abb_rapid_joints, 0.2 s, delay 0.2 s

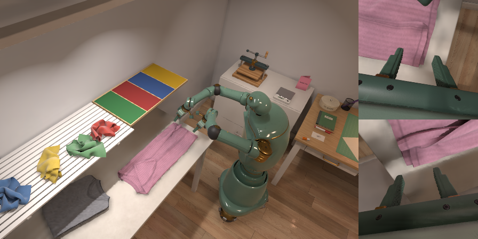R joints 93 36 -81 88 88 -93 -67, 663 -197 859, 42 -1 -91, 48 85 21, 55. L joints 116 -7 -109 92 99 -86 98, 503 -104 860, 44 -3 -90, -48 -85 -21, 55. Torso joints 213. Base. Camera 614 1269 2302, 2 -71 -70, -99 -10 8
T_ROB_R: MoveAbsJ [93.0,35.7,-81.0,87.9,88.5,-92.6,-67.2], vmax, fine, tool0;
T_ROB_R: g_MoveTo 54.9;
T_ROB_L: MoveAbsJ [115.9,-7.2,-109.2,92.4,98.8,-85.7,97.6], vmax, fine, tool0;
T_ROB_L: g_MoveTo 54.9;
Set_torso [213.0];
Set_base [0.0,0.0,0.0];

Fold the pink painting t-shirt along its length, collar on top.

T_ROB_R: MoveAbsJ [91.5,36.0,-81.2,88.0,86.7,-91.0,-67.6], vmax, fine, tool0;
T_ROB_L: MoveAbsJ [114.1,-8.5,-110.0,90.5,97.3,-85.0,97.3], vmax, fine, tool0;
Set_base [-0.1,-0.2,0.0];
